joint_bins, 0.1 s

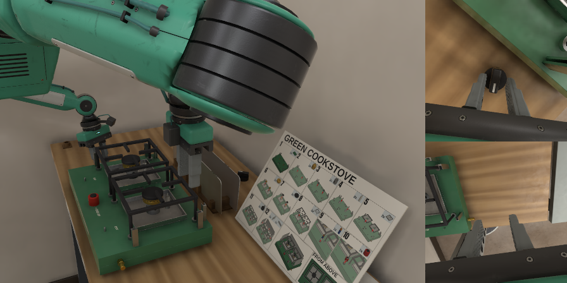R joints 79 71 -109 141 -115 75 -105, 332 -283 322, 0 0 -100, -1 -100 0, 40. L joints -26 39 -5 103 46 -62 -55, 312 384 40, 11 -23 -97, -89 -45 0, 30. Torso joints 926. Base. Camera 32 -901 717, 45 79 -42, 87 -48 3

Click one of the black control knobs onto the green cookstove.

128 128 128 128 128 128 128 92 129 128 127 126 128 129 127 69 128 128 128 128
